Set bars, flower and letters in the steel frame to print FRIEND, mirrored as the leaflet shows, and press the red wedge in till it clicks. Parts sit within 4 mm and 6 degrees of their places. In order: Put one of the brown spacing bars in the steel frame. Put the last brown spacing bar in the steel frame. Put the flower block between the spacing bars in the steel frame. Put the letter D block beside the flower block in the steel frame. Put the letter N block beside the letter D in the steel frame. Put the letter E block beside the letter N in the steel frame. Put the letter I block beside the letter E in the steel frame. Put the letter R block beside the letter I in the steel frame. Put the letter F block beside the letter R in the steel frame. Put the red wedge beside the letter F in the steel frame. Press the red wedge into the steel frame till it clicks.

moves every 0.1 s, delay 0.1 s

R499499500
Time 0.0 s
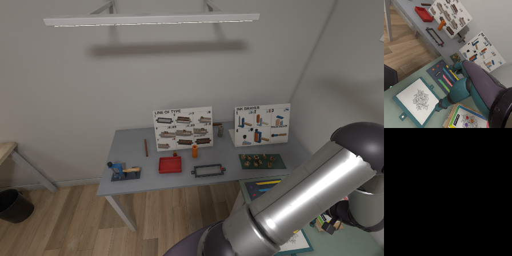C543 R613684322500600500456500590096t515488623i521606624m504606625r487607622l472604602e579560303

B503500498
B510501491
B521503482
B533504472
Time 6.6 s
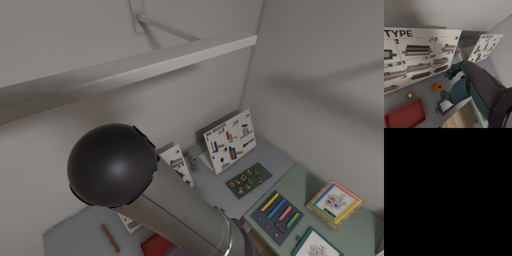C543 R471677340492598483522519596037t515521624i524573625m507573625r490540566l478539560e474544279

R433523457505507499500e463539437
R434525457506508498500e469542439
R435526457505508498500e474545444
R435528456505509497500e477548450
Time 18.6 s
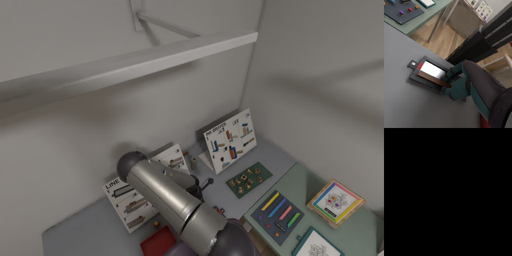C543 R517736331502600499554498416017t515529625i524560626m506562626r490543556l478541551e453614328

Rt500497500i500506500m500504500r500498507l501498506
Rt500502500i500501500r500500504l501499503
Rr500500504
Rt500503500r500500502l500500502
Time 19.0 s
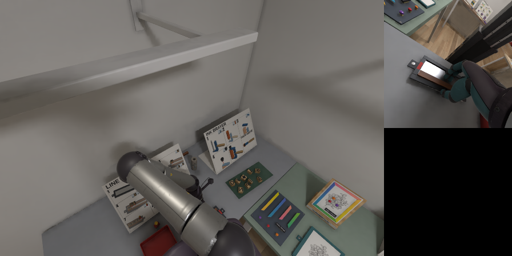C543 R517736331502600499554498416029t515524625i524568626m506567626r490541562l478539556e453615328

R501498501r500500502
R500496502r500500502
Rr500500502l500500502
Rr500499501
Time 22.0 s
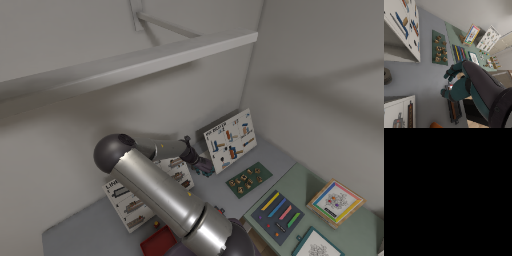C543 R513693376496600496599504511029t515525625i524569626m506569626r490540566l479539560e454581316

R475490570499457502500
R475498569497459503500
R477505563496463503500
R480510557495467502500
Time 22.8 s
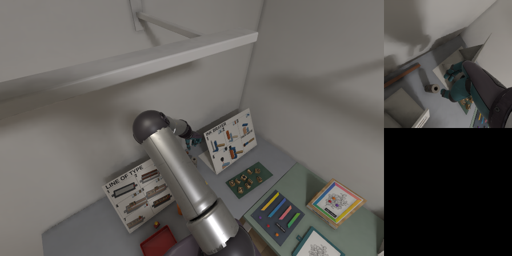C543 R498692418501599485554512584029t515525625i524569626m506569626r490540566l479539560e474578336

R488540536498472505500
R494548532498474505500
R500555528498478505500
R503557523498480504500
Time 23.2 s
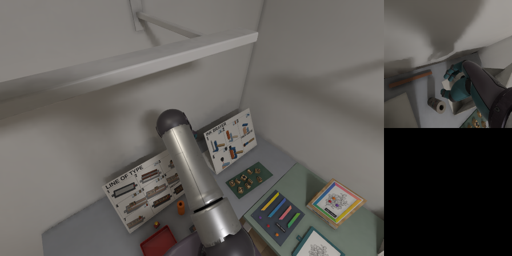C543 R493704431504598482523517596029t515525625i524569626m506569626r490540566l479539560e487588348

R503553517500482503500
R502546511501483503500
R498535506503485503500
R497524502503488502500
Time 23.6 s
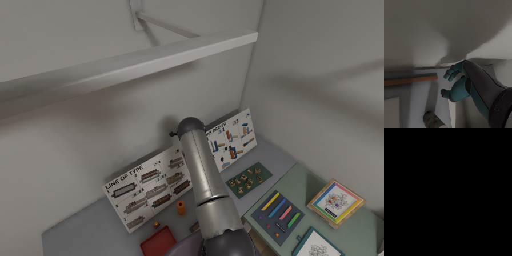C543 R494722438505598482499519598029t515525625i524569626m506569626r490540566l479539560e500604357

R496513499503492501500
hold
hold
hold
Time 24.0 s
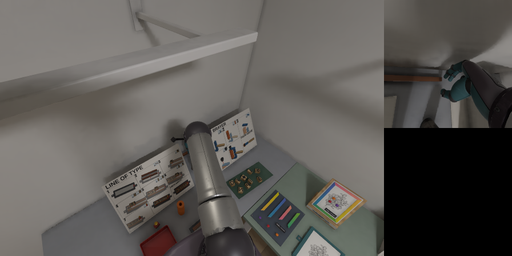C543 R492728439506599485488516598029t515525625i524569626m506569626r490540566l479539560e505609359

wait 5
R500498499
hold
hold
hold
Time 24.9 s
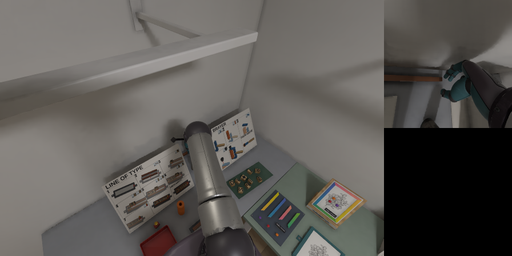C543 R492728439506599485488515598029t515525625i524569626m506569626r490540566l479539560e505609359

R495504497503494501500
R490508495506488502500
R487512493507484503500
R487511494508484503500
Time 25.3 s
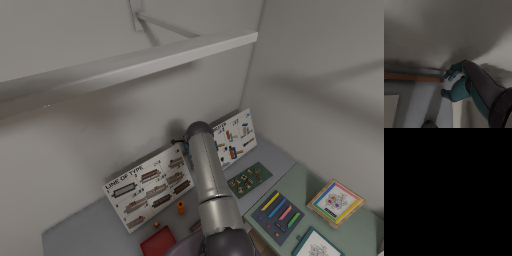C543 R490730439506599489480512597029t515525625i524569626m506569626r490540566l479539560e507609359

R489509495507485503500
R489509496507486503500
R491508496506487504500
R492508497505489504500
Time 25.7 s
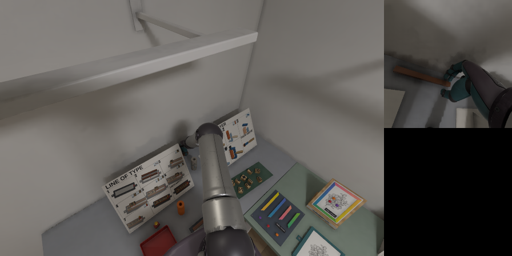C543 R486733437504600498462503593029t515525625i524569626m506569626r490540566l479539560e515612360

R494508497504492503500
R494509498503494502500
R496509497502496501500
R497508497
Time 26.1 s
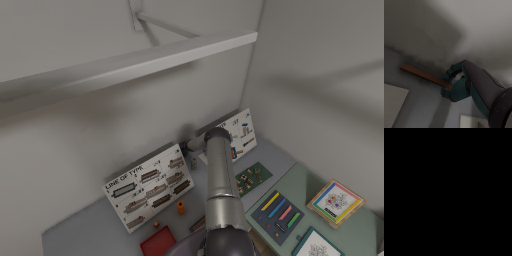C543 R483737437501600503453497588029t515525625i524569626m506569626r490540566l479539560e525619361

R499505497
hold
R500500499
Rt500507500i500494500m500494500
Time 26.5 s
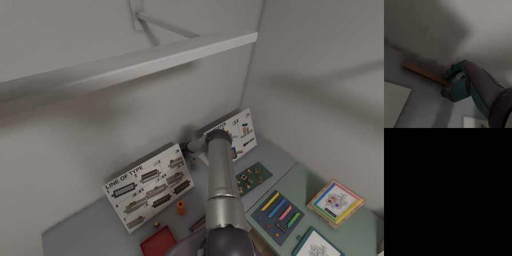C543 R483739437500600504452497588029t515525625i524569626m506569626r490540566l479539560e525620361

hold
R500500499i500494500m500494500
Rt500506500i500494500m500494500
Rt500505500i500494500m500494500
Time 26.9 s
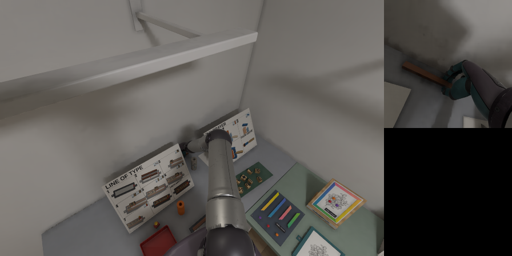C543 R483739437500600504452497588015t515532625i524562626m506562626r490540566l479539560e525621361

Rt500505500i500494500m500494500
Rt500500499i499494499m500499499
R501496499t500505498i499498499m500497498
R503493500499501500500t501512496i499496498m500495497r500500498l500500498
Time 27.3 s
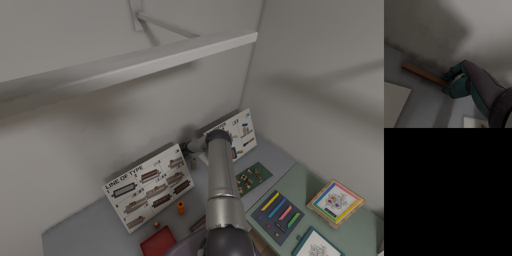C543 R483739437500600504452497588012t515532625i524557626m506560626r490540566l479539560e525621361

R507489502498504499500t502518495i499495498m500493497r500500497
R510487503497507498500i499493497m500493497l500500497
R512485503496509497500r500500497
R514485504495511497500i498492497m499492497r500500497l501500498
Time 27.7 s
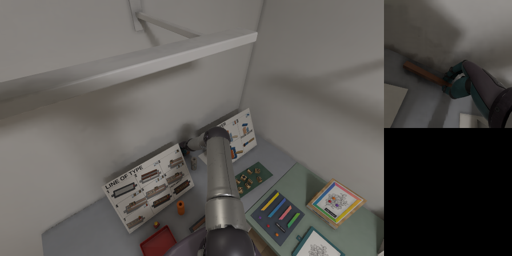C543 R485736437502600501457500590009t515535625i524558625m507560625r490540563l479539557e523617361

R511488502496508497500l501501498
R506493501498505498500r500500497l501501498
hold
Rm500493497r500501497l500500498
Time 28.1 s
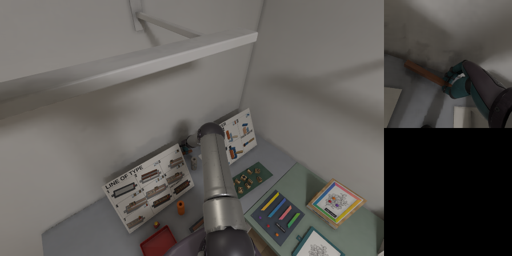C543 R489732438504600497465505593009t515535625i524558625m506559625r490540560l479540555e517612360

hold
R501499500r500501498l500500498
R504498501497504498500
R508496502494508497500t501516495r499501498l500501498
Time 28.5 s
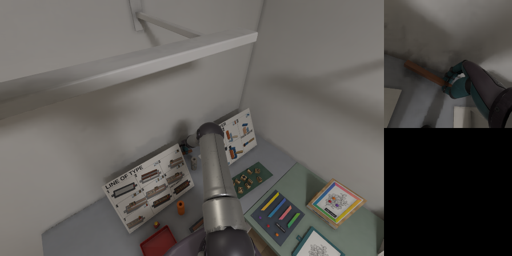C543 R489732438505600496466505594009t515535625i524558625m506559625r490541558l479540552e516612360

R511490502490513494500
R514482501487516493500
R513467495487517491500
R511454488489516491500
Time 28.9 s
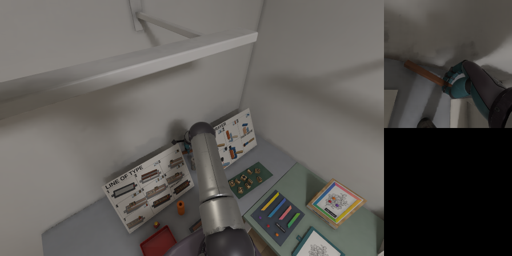C543 R493729439509598484480518596009t515535625i524558625m506559625r490542556l479541551e508610359

R506441481494513490500
R501435476499513491500
R498432473504515492500
R497433471508518494500
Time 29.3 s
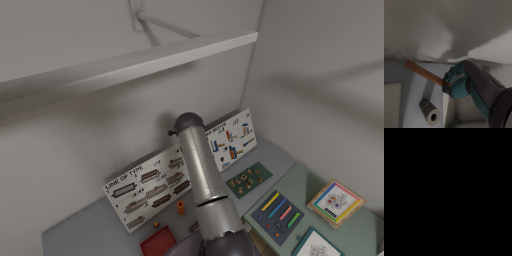C543 R495710432516596476499525597009t515535625i524558625m506559625r490542556l478541551e497595354

R501436471511522496500
R506440470512525497500
R514447467513528498500
R520454463513531499500
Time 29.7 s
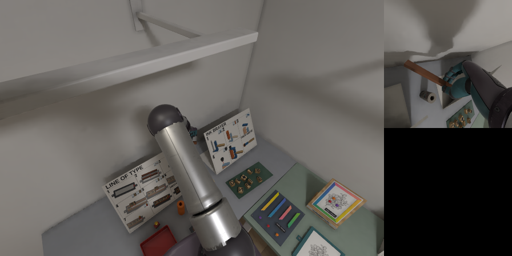C543 R495689423515598484525512596009t515535625i524558625m506559625r490542556l478541551e481577340

R528466457512533500500
R533477451510535501500
R537493443507537502500
R537506436505540503500
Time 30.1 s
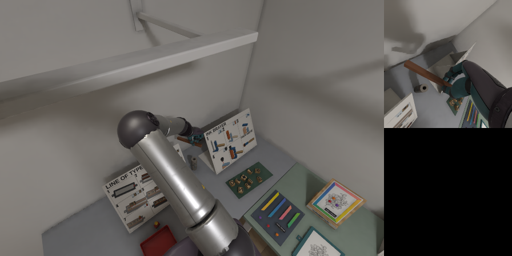C543 R504677410510599493559500580009t515535625i524558625m506559625r490542556l478541551e468570324

R534519430503543504500
R530528427502545505500
R523534425501546506500
R517537424501547505500t500516495r500501500l500501500
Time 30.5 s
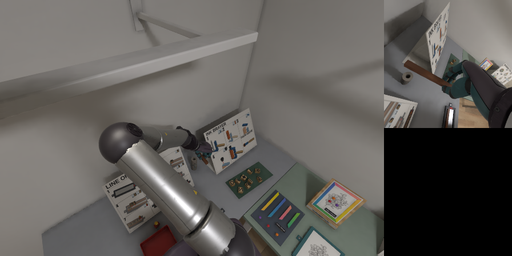C543 R514684387501600495591501542009t515535625i524558625m506559625r490542556l478541551e459573317

R511538423501547503500
R507538423501547501500
R504538423500546499500
R501538423498545498500
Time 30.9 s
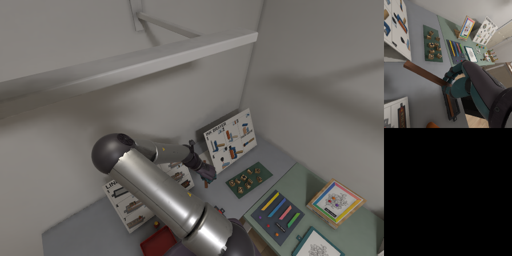C543 R518698358495600499598505481009t515535625i524558625m506559625r490543556l478542551e452582314

R500538424496543498500
R498538425495541498500
R497538429494537499500
R496539436494532500500
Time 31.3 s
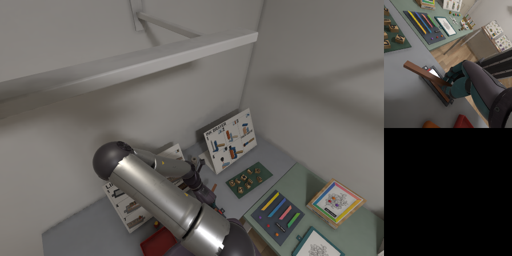C543 R517709336497600498581501442009t515535625i524558625m506559625r490543556l478542551e450589316

R496539448495525500500
R497538460496518501500
R499534475497511501500
R500527486498506501500
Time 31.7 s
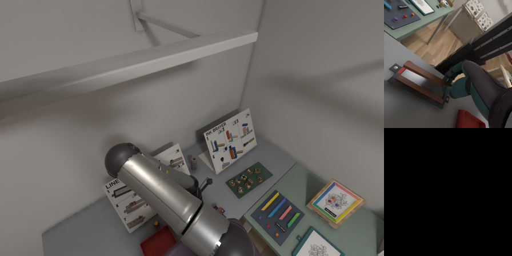C543 R515723319496600493561497421009t515535625i524558625m506559625r490543556l478542551e451598323

R501517493
hold
hold
hold
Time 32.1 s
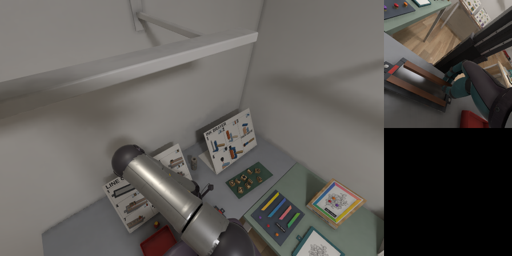C543 R515729317495600492558496419009t515535625i524558625m506559625r490543556l478542551e453604327

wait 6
R501500500
R502500501
Rt501516494i499493498m499494498
hold
hold
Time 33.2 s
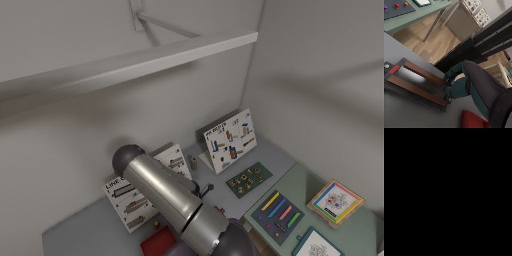C543 R515729317495600492559497419009t515535625i524559626m506560626r490543556l478542551e453604327

hold
R502506501499502500500
R502511502499503500500
R502514502
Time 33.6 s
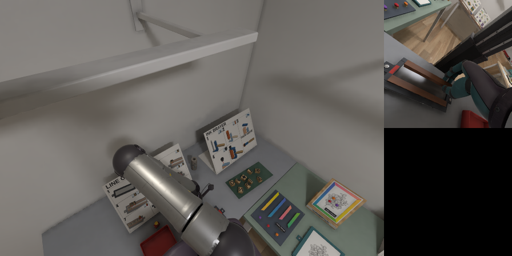C543 R515729317495600492558496418009t515535624i524559626m506560626r490543556l478542551e453605327

R502512502
R503509501
R504506502
R504503502
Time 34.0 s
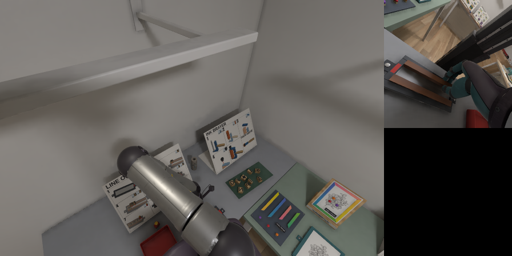C543 R516734318495600491556496418009t515535624i524559626m506560626r490543556l478542551e454609329

R504502502501500499500
R503504501502500497500
R502506501504500495500
R501506500504500495500
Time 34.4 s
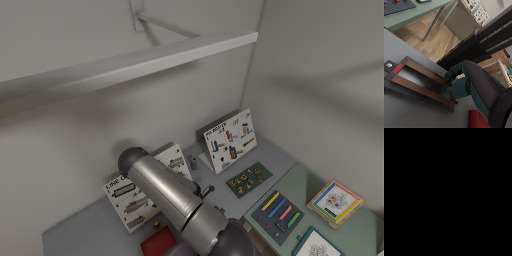C543 R517735319497600492556495417009t513536624i524559626m505560626r490543556l478542551e454611330

R501505499504500495500
R502503498t504514496i499491497m500492497
R503502497
R503501496
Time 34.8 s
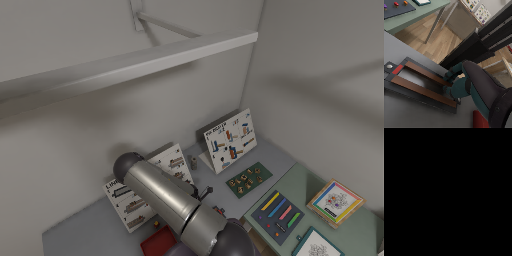C543 R517736318502600496556496417009t513535624i525558625m506559626r490543556l478542551e451613326

R504501496t503512496i499495498m500495498
R503500497t501505499i499499500m500499500
Rt500500499i500503500m500502500
Rt500498499i500505500m500505500
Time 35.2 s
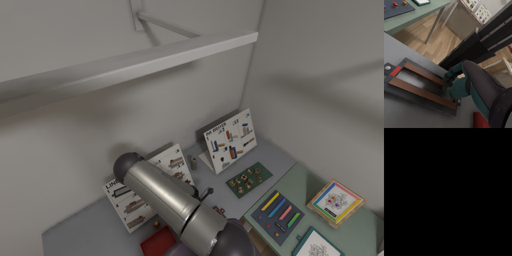C543 R517736317502600496556496417010t513533625i524557625m506558626r490543556l478542551e451613326

Rt500497499i500506500m500507500
Rt501493500i500508500m500509500r500500503l501498502
Rt502494500m500508500r500499504l500499503
Rt502497500m501506500r500498507l500499504
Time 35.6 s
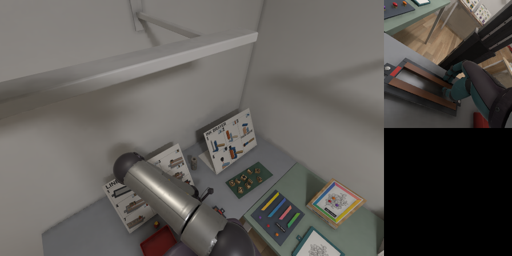C543 R517736317502600496556496417022t513528624i524565625m506566625r490542557l478541552e451613326

Ri499501500m501500500r500499504l500499503
R501498500m500498500r500501504l501498504
R501497500m500497500r500500502
Rr500500502l501499503
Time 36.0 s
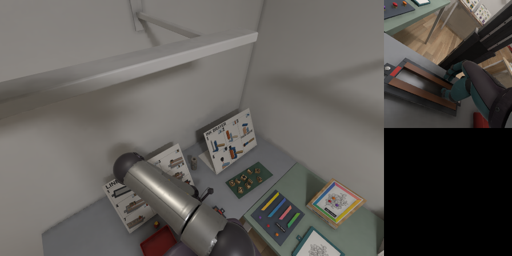C543 R517736317502600496556496417026t515527624i523567625m506568625r490542563l479539557e451613326

hold
Rr500499501
Rr500499501l500500501
hold
R501498499r500500501
R501491499
R502482500
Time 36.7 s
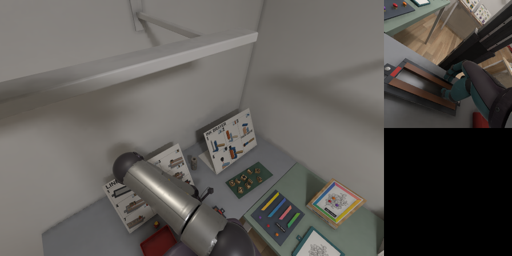C543 R517736317502600496556496417025t515527624i523567625m506567625r490540566l479539559e451612326

R504471504
R510464510500499500500
R520463522500497500500
R532466535501495500500
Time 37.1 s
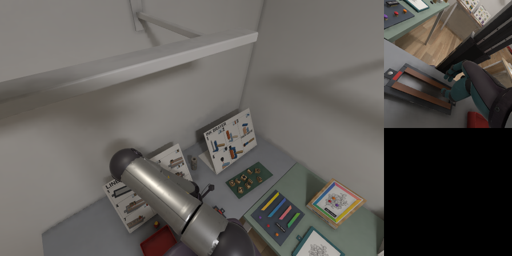C543 R518728318502600497556496417025t515527624i523567625m506567625r490540566l479539560e451605325

R542474547501494501500e519493521
R547482553501494501500e524502528
R550490556501494500500
R551495557501494500500
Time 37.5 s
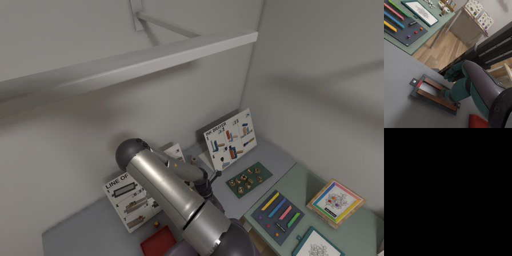C543 R532717335501600497562497421025t515527624i523567625m506567625r490540566l479539560e459601334

R552499558501494500500
R552500558501494500500
R552500559501494500500
R552500558501494500500
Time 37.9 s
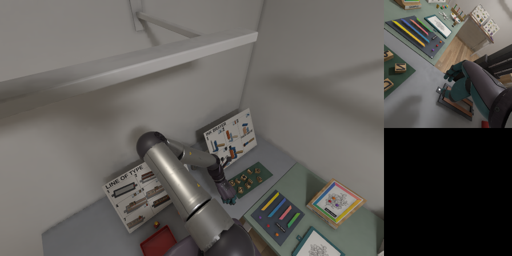C543 R549717355501600498567498426025t515527624i523567625m506567625r490540566l479539560e472607345

R552502558502494501500
R552504557502494501500
R549508554502494501500
R544513548501494500500
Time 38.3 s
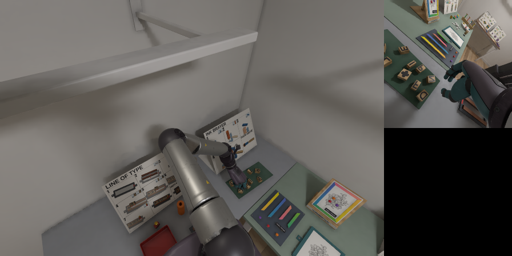C543 R564717373500600499571499430025t515527624i523567625m506567625r490540566l479539560e484612353

R535519538501495500500
R526523527501496500500
R515523515
R507520506
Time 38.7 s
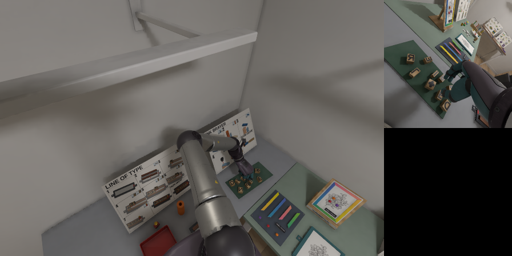C543 R577723387500600499576500434025t515527624i523567625m506567625r490540566l479539560e498621358

R501512501
hold
hold
hold
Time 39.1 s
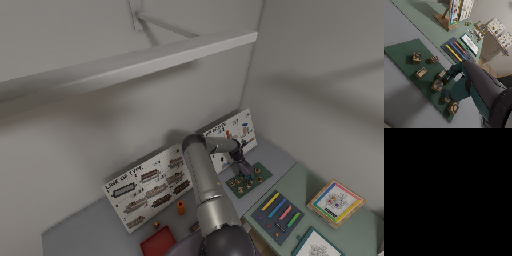C543 R579728389500600500576500435025t515527624i523567625m506567625r490540566l479539560e501625358

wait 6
R500499499
hold
hold
Rt500499501i500502501m500499500
Rt500491502i499511502m499491494
Rt500477502i497524502m499481478
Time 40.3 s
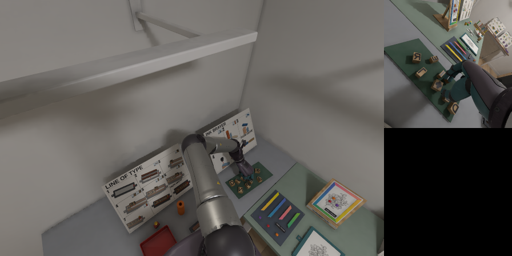C543 R579728389500600500576500435026t515526624i523568626m506566625r490540566l479539560e501625358

Rt500468500i493532499m499479462
Rt501470497i494525497m499486461
Rt500481497i494517496
Rm501499486
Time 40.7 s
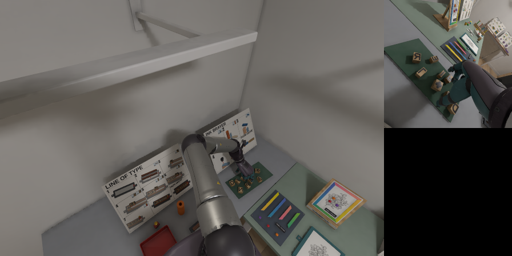C543 R579728389500600500576500435064t515493625i518600626m505544584r490540566l479539560e501625358

Ri498505498m501500493
hold
Rt500512501i499488501
R499500499t500516501i500488501
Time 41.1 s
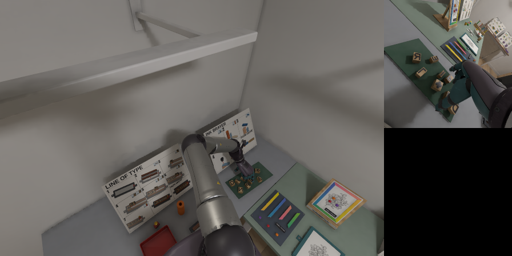C543 R579728389500600500576500435067t515490623i515602625m506543574r490540566l479539560e501625358

R499501499t500515501i500488501
R498503499t500512500i500490500
R499505499t500513500i500489500
R499509499t500513500i500490500
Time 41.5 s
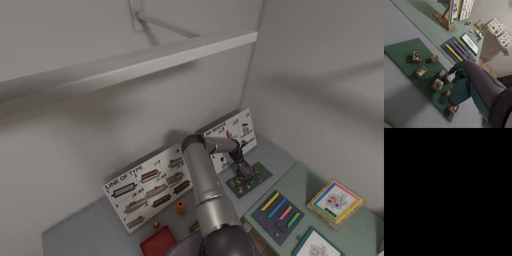C543 R579729389500600500576500435044t515507624i515587626m506543574r490540566l479539560e501625358

R499512499i500490500
R499515499t500503500i500497500
R499513499t500501500i500496500
R500510499i500496499
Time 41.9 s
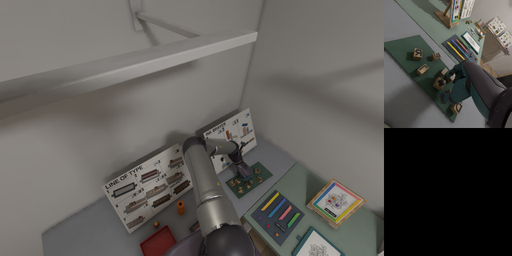C543 R578733389500600500576500435028t515517624i515578626m506543574r490540566l479539560e502628358

R500505500t501506499i501490498m500500498r500500498l500501498
Rt500502500i500497500m500501500r500499500l500501500
R500501499i500502500m500500501r500499500
Rt500498501m500500501r500500501l500500501
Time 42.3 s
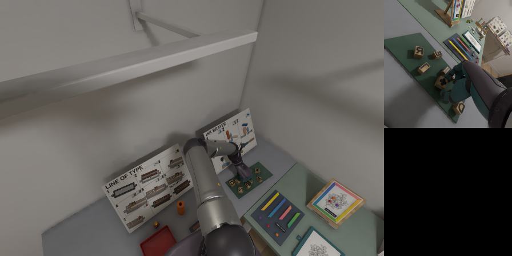C543 R578735389500600500576500435022t515520624i516572625m506544573r490540565l479539559e503630358

Rt500504500i500496500
Rt500505500i500496500
Rt500506500
Rt500505500i500496500
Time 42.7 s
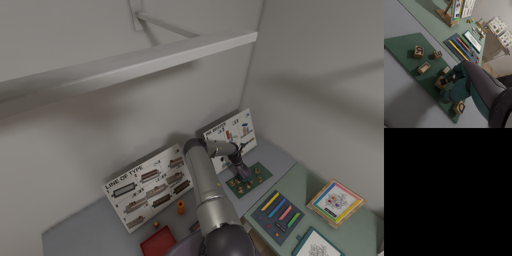C543 R578736389500600500576500435019t515524625i515571625m506543574r490540566l479539559e503630358

Rt500504500
Rt500505500
Rt500505500i500496500
Rt500501500i500499500
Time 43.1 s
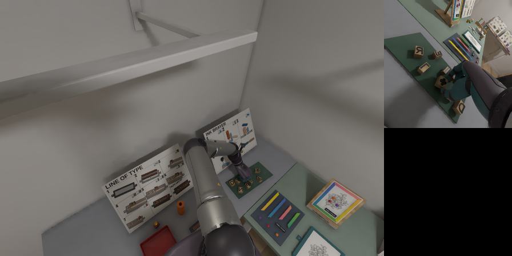C543 R578735389500600500576500435014t515527625i515568625m506543574r490540566l479539559e503630358

Rt500505498i500494498m500500499r500500499l500500499
Rt501511497i501489497m500500497r500500497l500500497
Rt501514496i502486496l501500497
Rm500500497r500500497
R500498499t501514496m500500497r500500497l501501498
